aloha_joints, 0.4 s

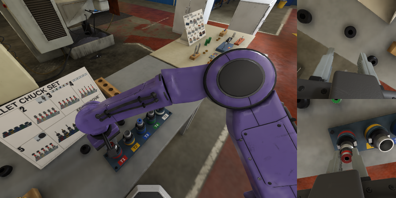R joints 128 -15 68 95 -30 -72 65, 311 156 983, 0 0 -100, 71 -71 0, 24. L joints 128 130 87 98 -38 -150 13, 200 667 1024, 18 -10 -98, -31 -95 4, 50. Torso joints 761. Base. Head 0 49. Camera 128 0 1475, 66 0 -75, 0 -100 0
[2.229, 2.271, 1.526, 1.716, -0.661, -2.624, 0.220, 0.54, 2.240, -0.255, 1.185, 1.649, -0.523, -1.248, 1.139, 0.25, 0.761, 0.000, 0.000, 0.000, -0.001, 0.849]

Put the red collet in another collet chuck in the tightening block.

[2.229, 2.271, 1.527, 1.716, -0.661, -2.625, 0.220, 0.54, 2.230, -0.264, 1.170, 1.653, -0.540, -1.224, 1.136, 0.00, 0.761, 0.000, 0.000, 0.000, -0.002, 0.849]
